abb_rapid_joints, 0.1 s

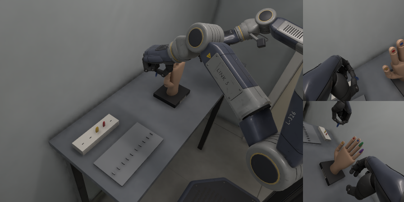R joints 11 -17 10 109 50 -64 -67, 386 -186 167, 24 14 -96, 78 56 28, 30, tips 15 24 124, 24 69 125, 6 69 125, -10 40 66, -21 39 59. L joints 45 1 -69 108 -15 -67 29, 457 75 210, 12 -8 -99, -99 -3 -12, 0, tips 18 -38 106, 20 -51 108, 7 -45 63, -10 -43 57, -22 -42 51. Torso joints 745. Base. Camera 153 576 650, 38 -61 -69, -80 -59 9
T_ROB_R: MoveAbsJ [11.4,-17.4,9.8,109.0,49.8,-63.6,-67.3], vmax, fine, tool0;
T_ROB_R: g_MoveTo 30.0;
T_ROB_R: Set_thumb [14.9,24.3,124.3];
T_ROB_R: Set_index [24.0,69.3,125.4];
T_ROB_R: Set_middle [6.2,69.3,125.1];
T_ROB_R: Set_ring [-10.1,40.5,65.7];
T_ROB_R: Set_little [-21.4,39.3,59.5];
T_ROB_L: MoveAbsJ [44.6,1.0,-69.5,108.2,-15.1,-67.2,29.0], vmax, fine, tool0;
T_ROB_L: g_MoveTo 0.0;
T_ROB_L: Set_thumb [17.7,-37.7,106.0];
T_ROB_L: Set_index [19.8,-50.7,108.0];
T_ROB_L: Set_middle [6.9,-44.7,63.5];
T_ROB_L: Set_ring [-10.4,-42.8,56.5];
T_ROB_L: Set_little [-21.9,-41.9,51.1];
Set_torso [745.3];
Set_base [0.0,0.0,0.0];

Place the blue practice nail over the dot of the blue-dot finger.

T_ROB_R: MoveAbsJ [11.4,-17.3,9.8,109.1,49.7,-63.7,-67.2], vmax, fine, tool0;
T_ROB_R: g_MoveTo 30.3;
T_ROB_R: Set_thumb [15.1,24.3,124.3];
T_ROB_R: Set_index [24.1,69.1,125.4];
T_ROB_R: Set_middle [6.4,69.6,125.2];
T_ROB_R: Set_ring [-10.1,40.5,65.8];
T_ROB_R: Set_little [-21.1,39.4,59.5];
T_ROB_L: MoveAbsJ [35.2,10.9,-75.6,110.4,-16.3,-77.3,44.7], vmax, fine, tool0;
T_ROB_L: Set_thumb [17.9,-42.4,103.8];
T_ROB_L: Set_index [20.3,-46.8,105.7];
T_ROB_L: Set_middle [6.9,-44.7,63.3];
T_ROB_L: Set_ring [-10.2,-42.5,57.1];
T_ROB_L: Set_little [-21.4,-41.7,51.4];
Set_base [-0.1,0.1,0.0];
